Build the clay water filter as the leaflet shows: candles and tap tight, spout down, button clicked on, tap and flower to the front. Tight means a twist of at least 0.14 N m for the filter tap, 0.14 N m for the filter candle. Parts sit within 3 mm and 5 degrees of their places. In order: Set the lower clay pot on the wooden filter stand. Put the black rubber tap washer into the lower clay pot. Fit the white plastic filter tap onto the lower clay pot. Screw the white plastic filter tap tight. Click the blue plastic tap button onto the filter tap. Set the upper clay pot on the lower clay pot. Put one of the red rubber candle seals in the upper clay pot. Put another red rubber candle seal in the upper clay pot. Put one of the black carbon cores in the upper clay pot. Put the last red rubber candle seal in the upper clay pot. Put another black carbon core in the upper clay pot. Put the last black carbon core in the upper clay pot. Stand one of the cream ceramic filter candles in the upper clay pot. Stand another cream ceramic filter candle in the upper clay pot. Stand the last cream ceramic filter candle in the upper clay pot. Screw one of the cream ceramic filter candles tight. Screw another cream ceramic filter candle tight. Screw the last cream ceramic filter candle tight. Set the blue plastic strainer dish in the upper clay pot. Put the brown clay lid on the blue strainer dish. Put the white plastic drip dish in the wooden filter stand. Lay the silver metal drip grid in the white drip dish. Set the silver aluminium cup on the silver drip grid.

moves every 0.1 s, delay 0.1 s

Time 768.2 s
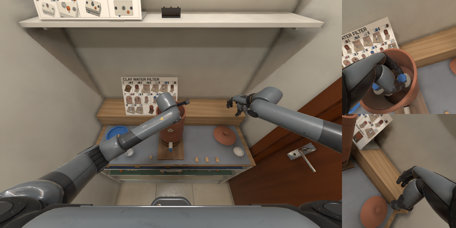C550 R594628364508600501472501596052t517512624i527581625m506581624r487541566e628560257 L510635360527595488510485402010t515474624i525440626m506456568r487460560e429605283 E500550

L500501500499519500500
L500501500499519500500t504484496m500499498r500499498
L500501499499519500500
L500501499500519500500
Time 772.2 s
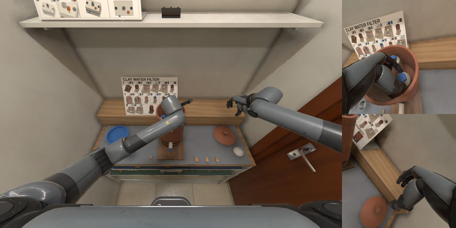C550 R594628364508600501472501596052t517512624i527581625m506581624r487541566e627560258 L510635359531595499547484413017t517477624i526431625m506456575r487460566e437609281 E500550

L500500499500493500500
hold
hold
hold
Lt500494500i500505500
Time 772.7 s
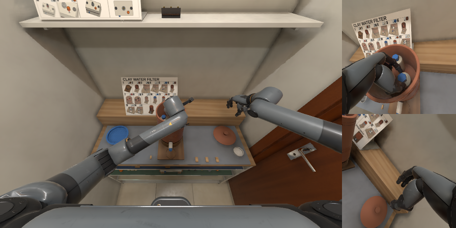C550 R594628364508600501472501596052t517512624i527581625m506581624r487541566e628560258 L510635359531595501552484416017t517477624i526431625m506456575r487460566e438609281 E500550

hold
Lt500494500i500505500
Lt500500499i499505500
L500500500i499505500
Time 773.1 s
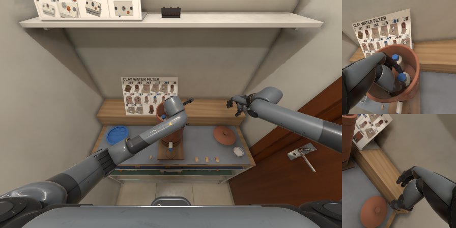C550 R594628364508600501472501596052t517512624i527581625m506581624r487541566e627560258 L510635359531595501552484416011t516474624i525435625m506456575r487460566e438609281 E500550

Li499506500
Li499507499
Lt501498500i500504499
L501501499500503500500t501492499i499508497m500500499r500500499
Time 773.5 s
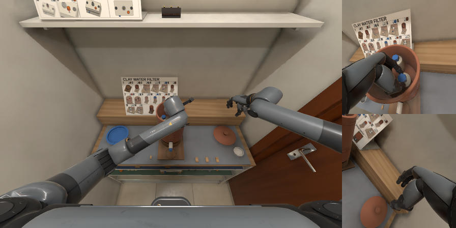C550 R594628364508600501472501596052t517512624i527581625m506581624r487541566e628560257 L510635359531595501552484416012t516476623i525438626m506456575r487460566e438609281 E500550

L501501500500507500500t502487497i499513495m500500497r500500497
L500501500499511500500t502484496i499517494
L500501500499514500500m500500497r500500497
L500501501499516500500m500500497r500500497
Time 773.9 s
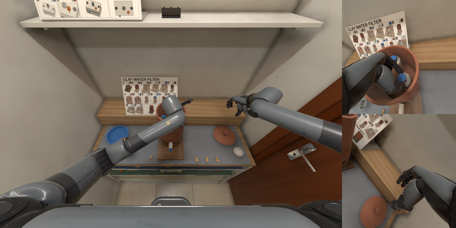C550 R594628364508600501472501596052t517512624i527581625m506581624r487541566e628560258 L510635359530595497539485409010t516474623i525438625m506456572r487460563e435608281 E500550

L500501501499517500500m500500497r500500497
L501501500500518500500m500500497r500500497
L501501500500517500500e487493504
L500501501499517500500m500500497r500499497
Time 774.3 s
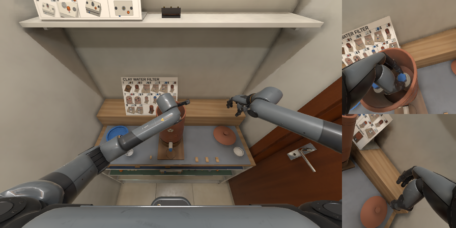C550 R594628364508600501472501596052t517512624i527581625m506581624r487541566e628560257 L510635359528595490514485402010t516473623i525438625m506456568r487460560e430606283 E500550

L500501501499517500500
L500501501499517500500
L501501500499517500500m500500497r500499499
L501501500499517500500
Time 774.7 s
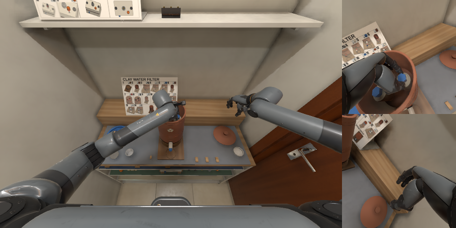C550 R594628364508600501472501596052t517512624i527581625m506581624r487541566e627560257 L511635360524595482489485402010t515473623i525438625m506456566r487459558e427603285 E500550

L500501500499517500500
L500501500499517500500
L501501500499517500500
L500501500499515500500
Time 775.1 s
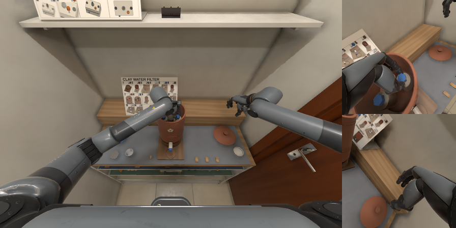C550 R594628364508600501472501596052t517512624i527581625m506581624r487541566e627560257 L511635360519595476463484408010t515473623i525438625m506456564r487458557e425599288 E500550

L500501499500512500500
L500501499500507500500
L499501499499503500500
hold
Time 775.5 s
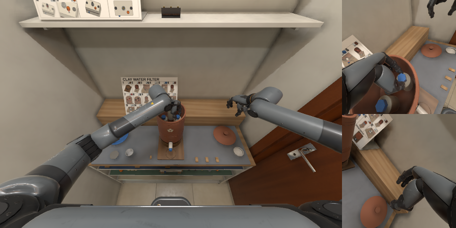C550 R594628364508600501472501596052t517512624i527581625m506581624r487541566e627560257 L511635360517595474453485413009t516473623i525438625m506456564r487458557e425598289 E500550

hold
Lt502489498i499512496m500499500r500499499
Lt501496500i500504499r500499500
Lt500501500i500499500m500501500r500501500
Li500499500m500501500r500501501
Lt500502500i500498500
Lt500503500i500498500
Lt500505500i500494500m500500502r500500501
Lt501503500i501493499m500500506r500501505
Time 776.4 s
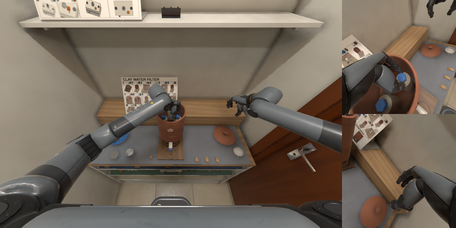C550 R594628364508600501472501596052t517512624i527581625m506581624r487541566e627560258 L511635360516595474452484413014t515476623i525435626m506456564r487458558e425598289 E500550

Lt501500500i501493499m500500508r500502506
Li500498499r500501506
L500499500500499500500i500501500m500500505r500500504
L500499500500496500500r500500503
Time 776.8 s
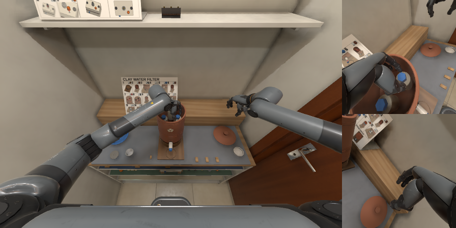C550 R594628364508600501472501596052t517512624i527581625m506581624r487541566e628560257 L511635359516595474453484413018t516477623i526429625m506457572r487460564e425598289 E500550

L500500499500491500500m500500503
L499500499500487501500i500501500
L498500499500485501500
L499500498500483500500
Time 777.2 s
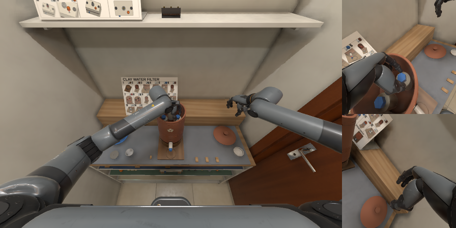C550 R594628364508600501472501596052t517512624i527581625m506581624r487541566e628560258 L511635360519595476467484407017t516477623i526430625m506457575r487460566e425600287 E500550

L499500498500483500500
L499500499500483500500
L500500499500483500500e504505496
L500500498501483500500
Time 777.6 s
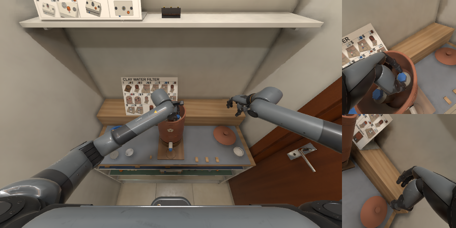C550 R594628364508600501472501596052t517512624i527581625m506581624r487541566e628560258 L510635360525595482492484402017t516477623i526431625m506457575r487460566e427604284 E500550

L499500498500484500500
L499500498500484500500t501499500
L500500499500483501500
L500501499500483501500
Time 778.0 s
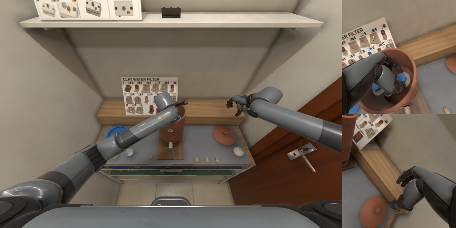C550 R594628364508600501472501596052t517512624i527581625m506581624r487541566e628560258 L510635359529595490517484403017t516477623i526431625m506457575r487460566e431607282 E500550

L499501498500483500500
L500500498500483500500
L500500498500484500500
L500500498500487500500
